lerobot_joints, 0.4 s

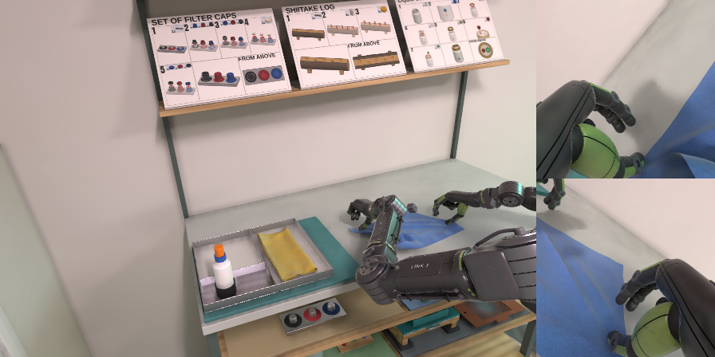R joints 37 44 -47 102 38 -37 30, 569 -142 24, 31 31 -90, 86 32 41, 31, tips 15 24 124, 24 70 125, 6 70 125, -10 40 66, -21 39 59. L joints 51 23 -56 82 4 -61 46, 670 140 24, 38 17 -91, -92 11 -37, 31, tips 16 -24 125, 24 -70 125, 6 -70 125, -10 -40 66, -21 -39 60. Torso joints 406. Base. Camera -248 731 699, 88 -26 -41, -32 -94 -9
{"right_j1.pos": 36.8, "right_j2.pos": 44.1, "right_j3.pos": -47.1, "right_j4.pos": 101.8, "right_j5.pos": 37.9, "right_j6.pos": -36.6, "right_j7.pos": 30.5, "right_grip.pos": 32, "right_thumb_x.pos": 15.4, "right_thumb_y.pos": 24.2, "right_thumb_z.pos": 124.2, "right_index_x.pos": 23.6, "right_index_y.pos": 69.7, "right_index_z.pos": 125.5, "right_middle_x.pos": 6.4, "right_middle_y.pos": 70.0, "right_middle_z.pos": 125.4, "right_ring_x.pos": -10.0, "right_ring_y.pos": 39.9, "right_ring_z.pos": 66.3, "right_little_x.pos": -21.4, "right_little_y.pos": 39.0, "right_little_z.pos": 59.4, "left_j1.pos": 51.3, "left_j2.pos": 22.9, "left_j3.pos": -56.0, "left_j4.pos": 81.5, "left_j5.pos": 3.8, "left_j6.pos": -61.3, "left_j7.pos": 45.9, "left_grip.pos": 33, "left_thumb_x.pos": 15.6, "left_thumb_y.pos": -23.6, "left_thumb_z.pos": 124.6, "left_index_x.pos": 23.6, "left_index_y.pos": -69.7, "left_index_z.pos": 125.2, "left_middle_x.pos": 6.3, "left_middle_y.pos": -70.1, "left_middle_z.pos": 125.3, "left_ring_x.pos": -9.9, "left_ring_y.pos": -40.4, "left_ring_z.pos": 66.1, "left_little_x.pos": -21.5, "left_little_y.pos": -38.8, "left_little_z.pos": 59.6, "t1.pos": 406.2, "forward.pos": 0.0, "left.pos": 0.0, "turn_left.pos": 0.0}

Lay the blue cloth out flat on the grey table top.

{"right_j1.pos": 34.9, "right_j2.pos": 45.6, "right_j3.pos": -46.1, "right_j4.pos": 103.0, "right_j5.pos": 36.6, "right_j6.pos": -36.2, "right_j7.pos": 31.5, "right_grip.pos": 41, "right_thumb_x.pos": 11.4, "right_thumb_y.pos": 15.3, "right_thumb_z.pos": 125.2, "right_index_x.pos": 23.6, "right_index_y.pos": 69.2, "right_index_z.pos": 125.5, "right_middle_x.pos": 6.4, "right_middle_y.pos": 70.1, "right_middle_z.pos": 125.3, "right_ring_x.pos": -10.0, "right_ring_y.pos": 40.0, "right_ring_z.pos": 66.4, "right_little_x.pos": -21.1, "right_little_y.pos": 39.1, "right_little_z.pos": 59.4, "left_j1.pos": 51.1, "left_j2.pos": 23.9, "left_j3.pos": -55.6, "left_j4.pos": 81.2, "left_j5.pos": 4.5, "left_j6.pos": -60.0, "left_j7.pos": 45.3, "left_grip.pos": 35, "left_thumb_x.pos": 13.5, "left_thumb_y.pos": -21.6, "left_thumb_z.pos": 124.6, "left_index_x.pos": 23.6, "left_index_y.pos": -69.2, "left_index_z.pos": 125.1, "left_middle_x.pos": 6.0, "left_middle_y.pos": -69.9, "left_middle_z.pos": 125.7, "left_ring_x.pos": -10.1, "left_ring_y.pos": -40.4, "left_ring_z.pos": 66.5, "left_little_x.pos": -21.3, "left_little_y.pos": -38.8, "left_little_z.pos": 60.1, "t1.pos": 406.0, "forward.pos": -0.1, "left.pos": 0.0, "turn_left.pos": 0.0}
